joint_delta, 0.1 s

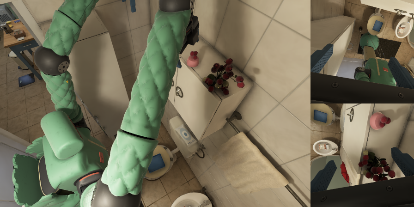R joints 161 18 -122 67 -39 96 -74, 674 -73 1590, 36 9 -93, 84 39 37, 110. L joints 169 -10 146 60 16 115 155, 617 345 1606, 0 0 -100, 0 -100 0, 110. Torso joints 945. Camera 352 -458 1990, 23 50 -83, 88 -47 -4

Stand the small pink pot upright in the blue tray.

R478512550525427475704497
